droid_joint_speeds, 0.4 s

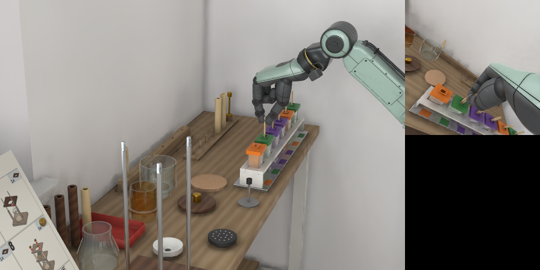R joints -50 -11 139 -6 -82 1, 353 313 146, 17 8 -98, 69 71 17, 0, tips 20 48 148, 22 64 150, 8 54 76, -14 52 67. Torso joints 653. Base. Camera -1054 955 681, 88 -30 -35, -32 -95 1

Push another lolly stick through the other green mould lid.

[0.01, -0.04, -0.05, 0.00, 0.09, 0.00, 1.00, 0.000, 0.000, 0.000, 0.000, 0.000, 0.000, 0.000, 0.000, 0.000, 0.000, 0.000, 0.000, 0.000, 0.000, 0.000, 0.000]
